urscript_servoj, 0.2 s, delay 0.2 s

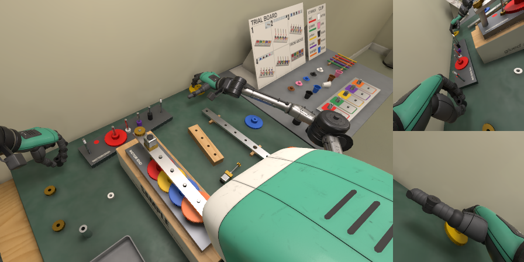R joints 102 61 -81 83 50 -33 40, 775 -347 7, 46 1 -89, 89 3 46, 42, tips 123 19 41, 24 75 125, 7 77 126, -10 40 66, -21 39 60. L joints 108 38 -60 54 100 -89 -50, 692 246 70, 0 0 -100, -38 92 0, 9, tips 15 -33 124, 24 -55 126, 6 -57 125, -10 -43 56, -22 -41 51. Torso joints 83. Base. Camera 201 189 621, 48 -46 -75, -62 -78 8
servoj([1.7859, 1.0667, -1.4172, 1.4565, 0.8739, -0.5711, 0.6982]) # right
rq_move(144) # right
set_thumb([0.123, 0.019, 0.041]) # right
set_index([0.024, 0.075, 0.125]) # right
set_middle([0.007, 0.077, 0.126]) # right
set_ring([-0.010, 0.040, 0.066]) # right
set_little([-0.021, 0.039, 0.060]) # right
servoj([1.8914, 0.6698, -1.0447, 0.9487, 1.7509, -1.5475, -0.8803]) # left
rq_move(232) # left
set_thumb([0.015, -0.033, 0.124]) # left
set_index([0.024, -0.055, 0.126]) # left
set_middle([0.006, -0.057, 0.125]) # left
set_ring([-0.010, -0.043, 0.056]) # left
set_little([-0.022, -0.041, 0.051]) # left
set_torso([0.083])
set_base([0.000, 0.000, 0.0000])

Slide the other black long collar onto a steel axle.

servoj([1.7725, 1.1178, -1.4067, 1.5362, 0.8483, -0.5910, 0.7342]) # right
rq_move(146) # right
set_middle([0.006, 0.075, 0.125]) # right
set_ring([-0.010, 0.040, 0.065]) # right
set_little([-0.021, 0.039, 0.059]) # right
servoj([1.8922, 0.6691, -1.0448, 0.9479, 1.7507, -1.5479, -0.8803]) # left
rq_move(255) # left
set_thumb([0.016, -0.044, 0.121]) # left
set_index([0.023, -0.050, 0.124]) # left
set_middle([0.006, -0.052, 0.123]) # left
set_ring([-0.011, -0.043, 0.056]) # left
set_little([-0.021, -0.041, 0.051]) # left
